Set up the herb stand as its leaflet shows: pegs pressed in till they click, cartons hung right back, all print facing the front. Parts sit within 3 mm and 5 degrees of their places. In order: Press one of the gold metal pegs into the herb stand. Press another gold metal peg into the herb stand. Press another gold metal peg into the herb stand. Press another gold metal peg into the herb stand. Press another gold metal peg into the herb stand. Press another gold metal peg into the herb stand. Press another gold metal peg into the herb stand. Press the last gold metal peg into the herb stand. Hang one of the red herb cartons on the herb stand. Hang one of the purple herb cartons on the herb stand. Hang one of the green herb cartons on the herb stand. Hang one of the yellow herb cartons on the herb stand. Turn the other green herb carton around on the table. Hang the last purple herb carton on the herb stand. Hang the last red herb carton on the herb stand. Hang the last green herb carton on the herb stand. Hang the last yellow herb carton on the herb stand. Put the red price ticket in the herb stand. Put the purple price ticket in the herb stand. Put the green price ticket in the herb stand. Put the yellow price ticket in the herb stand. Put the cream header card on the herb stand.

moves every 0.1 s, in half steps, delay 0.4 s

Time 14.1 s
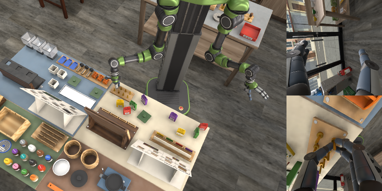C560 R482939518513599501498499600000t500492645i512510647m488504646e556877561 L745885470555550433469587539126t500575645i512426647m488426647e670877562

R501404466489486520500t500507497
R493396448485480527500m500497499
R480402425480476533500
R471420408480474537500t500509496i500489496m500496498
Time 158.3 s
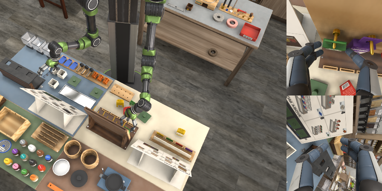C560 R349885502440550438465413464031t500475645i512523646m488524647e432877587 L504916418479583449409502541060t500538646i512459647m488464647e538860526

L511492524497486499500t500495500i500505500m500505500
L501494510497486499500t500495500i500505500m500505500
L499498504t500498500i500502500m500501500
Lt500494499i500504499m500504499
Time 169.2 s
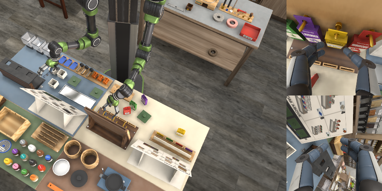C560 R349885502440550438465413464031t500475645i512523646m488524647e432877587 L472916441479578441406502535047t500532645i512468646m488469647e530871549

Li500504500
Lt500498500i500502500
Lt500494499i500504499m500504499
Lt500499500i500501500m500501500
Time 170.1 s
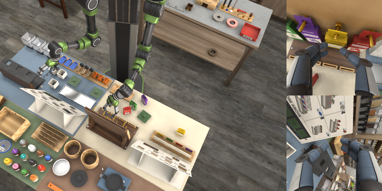C560 R349885502440550438465414464031t500475645i512523646m488524647e432877587 L472916441479578441406502535029t500523645i512476646m488477646e530871549

L491502482
L496500489
L498500494
L499498498
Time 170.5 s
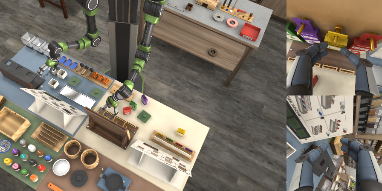C560 R349885502440550438465413464031t500475645i512523646m488524647e432877587 L471916439479578441407502535032t500525645i512476647m488477647e530870547

hold
hold
hold
L505496513497500499500
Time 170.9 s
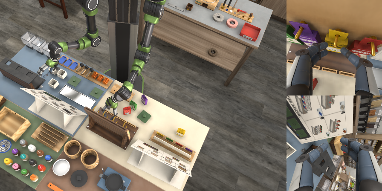C560 R349885502440550438465413464031t500475645i512523646m488524647e432877587 L470917437479578441406502535032t500525645i512476647m488477647e529869544

L514494527t500504500i500496500m500495500
L532492550499500498500t500513500i500486500m500487500
L552494558502500499500i500487500
L575512531504502499500i500491500m500491500
L590534490506502498500
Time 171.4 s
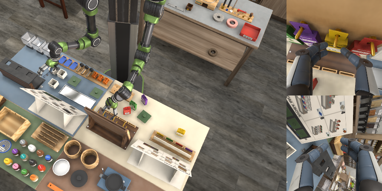C560 R349885502440550438465413464031t500475645i512523646m488524647e432877587 L470916437480578441406502535032t500525645i512476647m488476647e529869544

L594550454506502498500
L586554436506502498500
L549542436
L515526442
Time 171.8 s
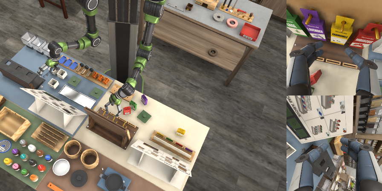C560 R349885502440550438465413464031t500475645i512523646m488524647e432877587 L478917444480579442407503536056t500537645i512464647m488464647e532872552

L494512460
L492504477500500500500
hold
hold
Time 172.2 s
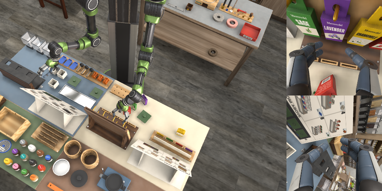C560 R349885502440550438465414464031t500475645i512523646m488524647e432877587 L490925435480580444407502537058t500538645i512463647m488463647e535870545

hold
hold
hold
L499498496
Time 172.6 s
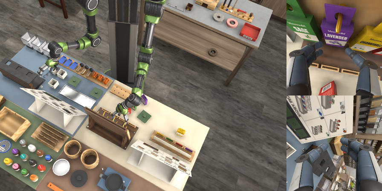C560 R349885502440550438465413464031t500475645i512523646m488524647e432877587 L488926431480581444407502537058t500538645i512463647m488463647e534867539

L497498492
L495500487
L492500484
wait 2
L498500501
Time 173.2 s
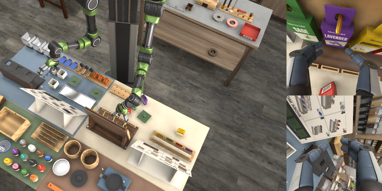C560 R349885502440550438465413464031t500475645i512523646m488524647e432877587 L488926430480581444407502537058t500538645i512463647m488463647e533867538

L497498503
hold
hold
hold
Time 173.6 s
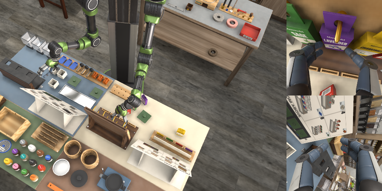C560 R349885502440550438465413464031t500475645i512523646m488524647e432877587 L487926428480581444407502537058t500538645i512463647m488463647e533865536

hold
L503498508
L507496513
L509496518
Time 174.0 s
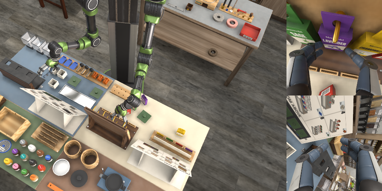C560 R349885502440550438465413464031t500475645i512523646m488524647e432877587 L487926428480581444407502537058t500538645i512463647m488463647e532865536

L510496518
L509496514
hold
L504498505
hold
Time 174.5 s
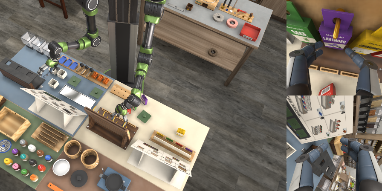C560 R349885502440550438465413464031t500475645i512523646m488524647e432877587 L487926429480581444407502537058t500538645i512463647m488463647e533866537

hold
L501498502
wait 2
L512494523t500492500i500509500m500509500
L527488541t500488500i500512500m500512500
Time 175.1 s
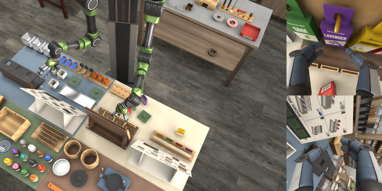C560 R349885502440550438465413464031t500475645i512523646m488524647e432877587 L488926431480581444407502537058t500538645i512463647m488463647e533867539

L550478540t500492500i500508500m500508500
L568466518500498500500t500496499i500504499m500504499
L583454488500496500500t500497500i500504500m500504500
L589450462t500497499i500503499m500503499
L570454441500496500500t500494499i500505499m500505499
L544466432t500499500i500501500m500501500
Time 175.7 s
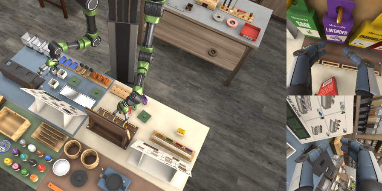C560 R349885502440550438465414464031t500475645i512523646m488524647e432877587 L491925435480581444407502537039t500528645i512472647m488472647e535870544

L513482436t500497500i500503500m500503500
L493492445t500502501i500499501m500499501
L488498466
L490500482
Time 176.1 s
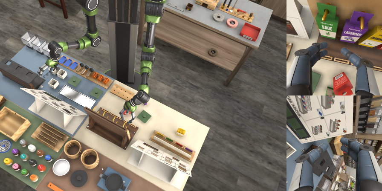C560 R349885502440550438465413464031t500475645i512523646m488524647e432877587 L504917431481581444406502535032t500525645i512476646m488476646e539869542

hold
hold
hold
L501498497
